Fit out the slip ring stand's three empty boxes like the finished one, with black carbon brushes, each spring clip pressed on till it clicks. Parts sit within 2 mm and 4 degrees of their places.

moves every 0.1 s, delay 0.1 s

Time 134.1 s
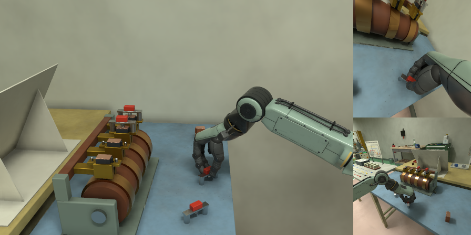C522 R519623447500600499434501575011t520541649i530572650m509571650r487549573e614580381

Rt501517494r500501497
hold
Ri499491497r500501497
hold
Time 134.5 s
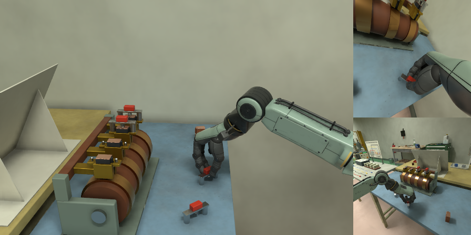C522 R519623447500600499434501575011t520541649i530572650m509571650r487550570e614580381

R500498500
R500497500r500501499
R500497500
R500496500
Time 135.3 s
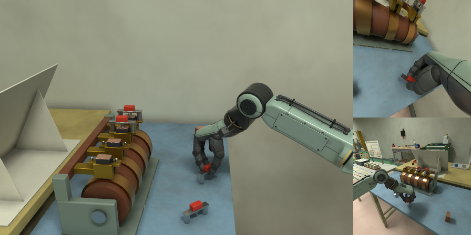C522 R519620447500600499434501575011t520541648i531572650m509571650r487551568e613580381

R497482497
R496479496500501500500
R495478495500503500500
R493478493500504500500
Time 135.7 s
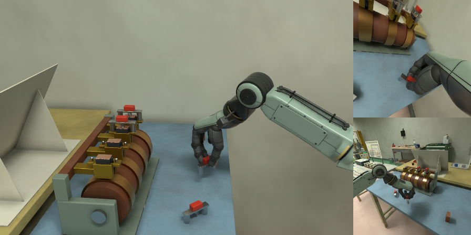C522 R518614446500600499434501576011t520541648i531572650m509571650r487551568e612580382

R491479491500505500500
R491480490499506499500
R490479489499507499500
R489480489500507500500
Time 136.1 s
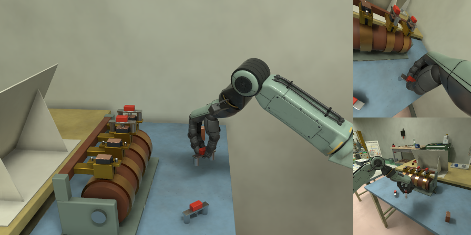C522 R515603442500600499441501581011t520541648i531572650m509571650r487551568e607579384

R488481489500507500500
R487481488500508500500
R487482488500508500500
R487484489499508499500
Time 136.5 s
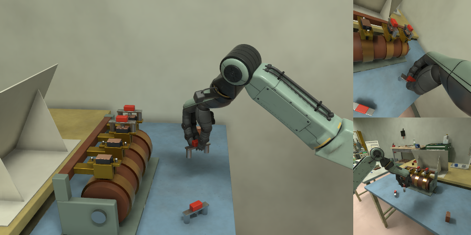C522 R509595437499600499451501587011t520541648i531572650m509571650r487551568e599578385

R487485490499508499500
R486485490500507500500
R486485491500507500500
R484485491500507500500
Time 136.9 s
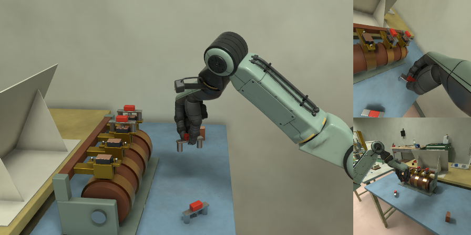C522 R504588432499600499462501592011t520541648i531572650m509571650r487551568e590575385

R482485491500507500500
R482486491500508500500
R481487491500508500500
R480487491500507500500
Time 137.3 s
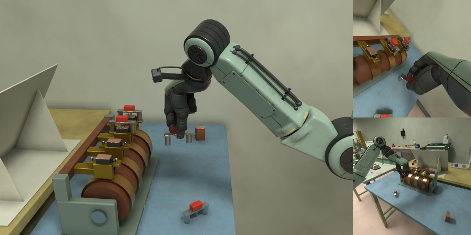C522 R496582428499600499473501596011t520541648i531572650m509571650r487551568e580571385

R479488492500507500500
R479489493499508500500
R479490494499508500500
R479492495500507500500
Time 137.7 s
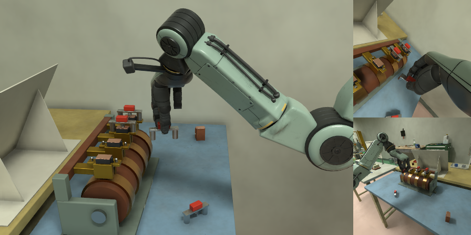C522 R488577425499600499483501599011t520541648i531572650m509571650r487551568e568566384

R479495495500506500500
R478497497500506500500t500517495m499491497
R477498498501506500500
R476498499501506500500
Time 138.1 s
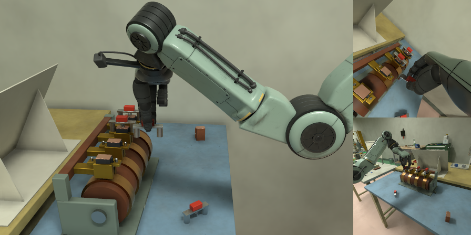C522 R478574422500600498495502600011t520541648i531572650m509571650r487551568e558559384

R476498500501506500500
R477498500501505501500
R477499500501504501500
R479500500
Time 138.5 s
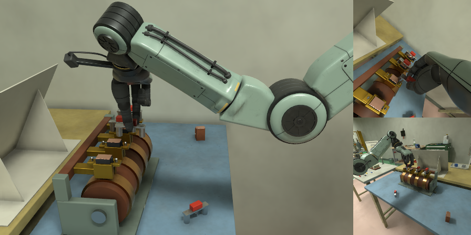C522 R469574422500600500503500600011t519541649i530571650m508571650r487551568e549551383

R482502500500501500500
R487504500
R491504500
R495503500
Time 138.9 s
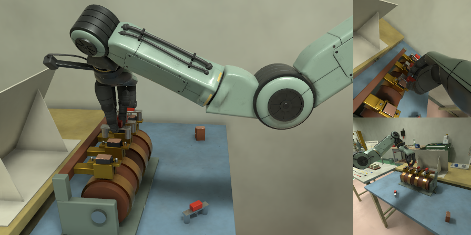C522 R459575422500600500507500600011t519541649i530571650m508571650r487551568e543544383

hold
hold
hold
hold
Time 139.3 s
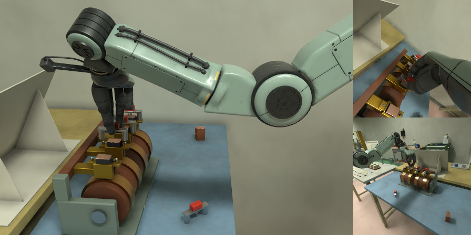C522 R458576422500600500507500600011t519541649i530571650m508571650r487551568e542543383

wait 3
R500501500501501499500
R500503500501502498500
R499502500500502498500
R499501500
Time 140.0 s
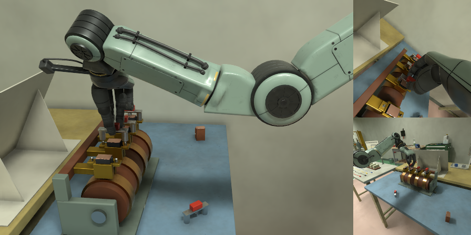C522 R458577422501600501508499600011t519541649i530571650m508571650r487551568e542543383

R500501500
hold
R500501500
R500502500
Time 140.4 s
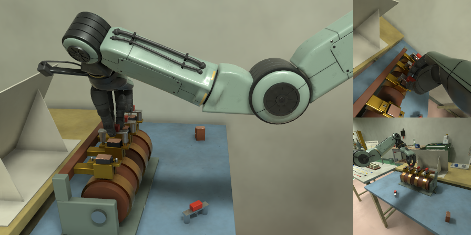C522 R458577422502600501509499600011t519541649i530571650m508571650r487551568e541542383

R500502500
R500501500
hold
hold
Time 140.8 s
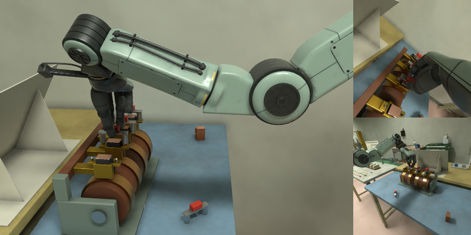C522 R458578422502600501509499600011t519541649i530571650m508571650r487551568e541542383

R500500500
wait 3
R501500500t501522492i498489496m499488494
R501501500t502524491i498488496m499487494
R500502500t502525491i498487496m499486494
R500502500
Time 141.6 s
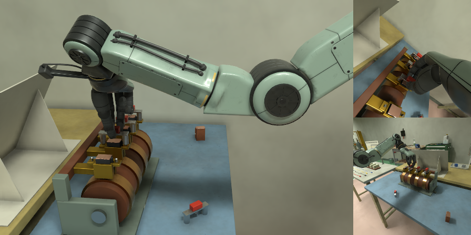C522 R458579422502600501509499600010t519541649i530571650m508571650r487551568e542542383

R500502500
R500503500
R501503500
R501503499
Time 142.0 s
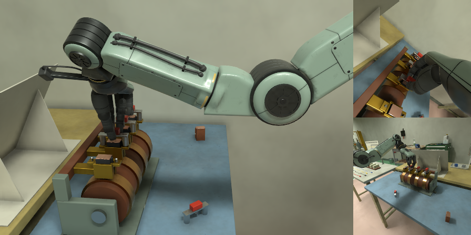C522 R458580422502600501509499600010t519541649i530571650m509570650r487551568e542543383

R500505499
R500506500
R501507499
R501508499
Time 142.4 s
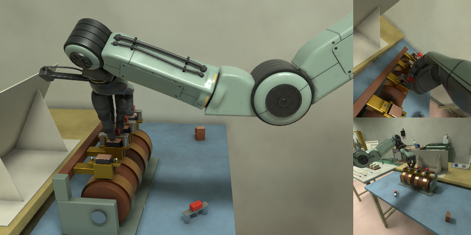C522 R458580422502600501509499600010t519541649i530571650m509570650r487551568e542543383

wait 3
R500506500
R500503500
R500501500
R500500500
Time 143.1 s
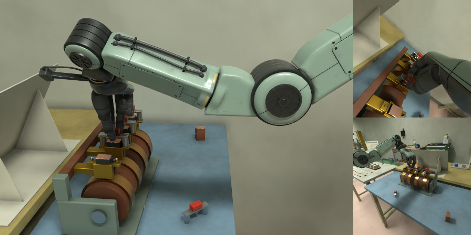C522 R458580422502600501509499600010t519541649i530571650m509570650r487551568e542543383

R500498500
R500497499
R500496499
hold
hold
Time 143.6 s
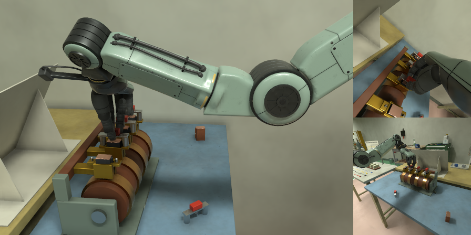C522 R458580422502600501509499600010t519541649i530571650m509570650r487551568e542543383

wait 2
Rt501513496i499494498m499493497
Rt501500500i500499500m500499500
Rt500499500i500501500m500501500
hold
Rt500500499i500501499m500501499
Rt500499500
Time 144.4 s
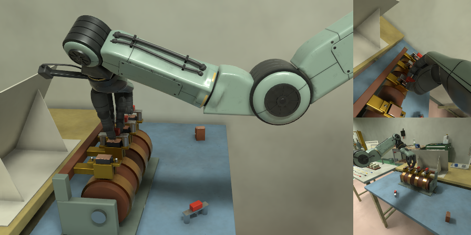C522 R458579422502600501509499600014t519539649i531573650m509573651r487551568e541542383

Rt500495500i500505500m500505500r500500501
R501500500t500492500i500509500m500509499r500498505
Rr500499506
Ri500504500m500504499r500499506
Rr500499507
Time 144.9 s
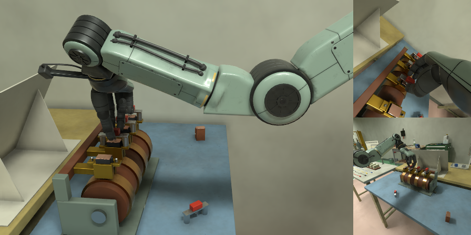C522 R458579422502600501509499600026t519534649i531579650m509579650r487550570e542542383

Ri500499500
Rr500499504
hold
hold
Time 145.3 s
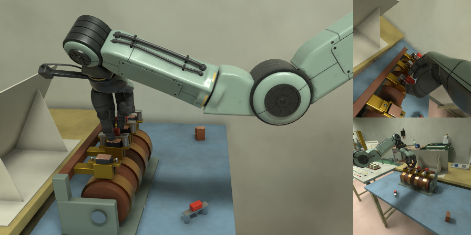C522 R458579422502600501509499600031t519531649i531581650m509581650r487549579e542542383

R500495500r500500501
R501489500
R503486500500499501500
R506487499
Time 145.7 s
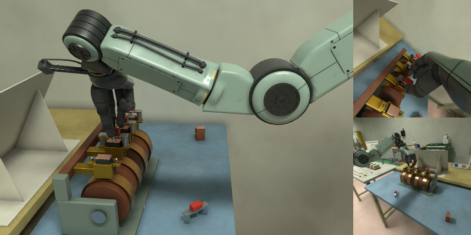C522 R458576422502600501509499600031t519531649i531581650m509581650r487549580e541542383

R512493497500497502500
R519500495500494503500
R527505494499492502500
R531505492498490502500
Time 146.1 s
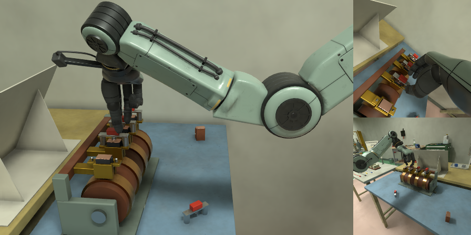C522 R463573421499600501504499600031t519531649i531581650m509581650r487549580e547548382

R532506492499489501500
R532508492499489501500
R528509492499489501500
R525510493499490500500
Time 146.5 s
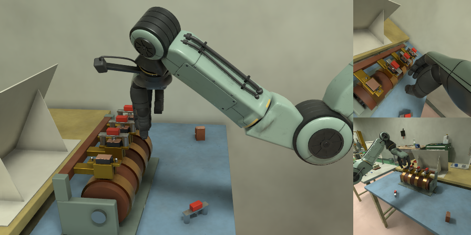C522 R478576417495600498485501599031t519531649i531581650m509581650r487549580e562562381

R523513493500490500500
R522516493500490500500
R522518492499490500500
R522519492499490500500
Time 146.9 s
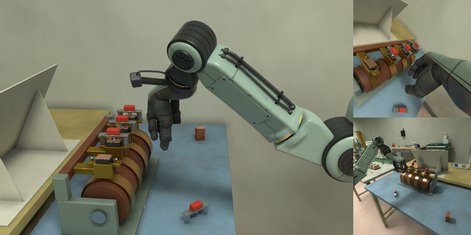C522 R489582414495600497470501595031t519531649i531581650m509581650r487549580e576570380

R521521492500490500500
R520523493500490500500
R519524493500491500500
R517525493500492500500
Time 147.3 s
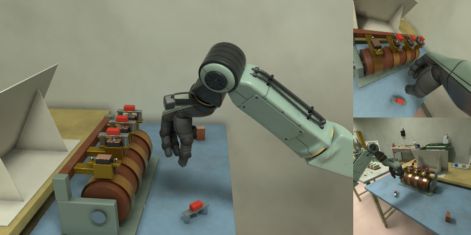C522 R498592410495600496455501589031t519531649i531581650m509581650r487549580e591576379

R515525494499493500500
R514525495499494500500
R512525496500495500500
R509525497500496500500
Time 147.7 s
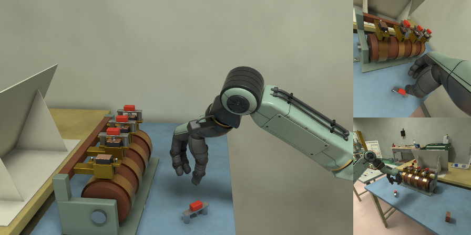C522 R504603408496600496446502584031t519531649i531581650m509581650r487549580e604579378

R507523497
R505520497500498501500
R503515498
R503510499
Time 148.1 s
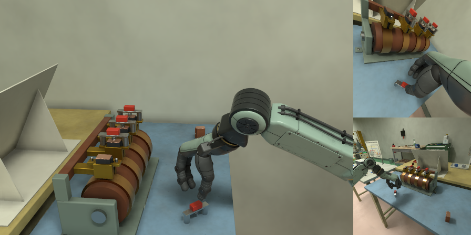C522 R507612407496600495443501582031t519531649i531581650m509581650r487549580e612580377

hold
R500502500
hold
R500500500
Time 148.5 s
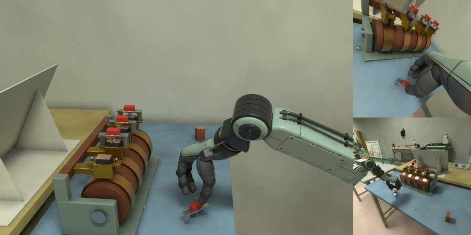C522 R508614407495600495443501582031t519531649i531581650m509581650r487549580e614580377

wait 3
R500502500
R500504500
R501506500
R501508500
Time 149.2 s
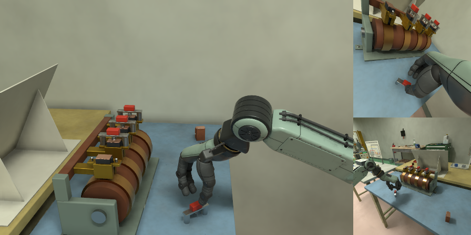C522 R508615407495600495443501582031t519531649i531581650m509581650r487549580e614580377

R501511500
R500512500
R500511500
R500508500500499500500
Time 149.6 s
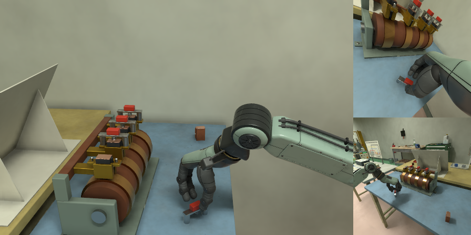C522 R508620407496600495443501582031t519531649i531581650m509581650r487549580e616580377

R500506500
R500505500
hold
hold
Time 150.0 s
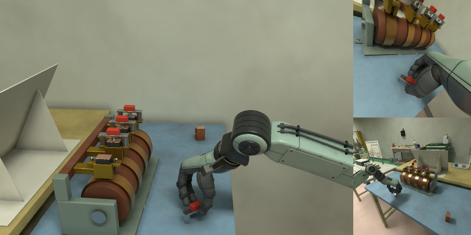C522 R508623407496600495442501581031t519531649i531581650m509581650r487549580e616581377

hold
Rt500503500i500497500m500497500
Rt500505500i500495500m500495500
Ri500495500
Rt500504500i500495500m500495500
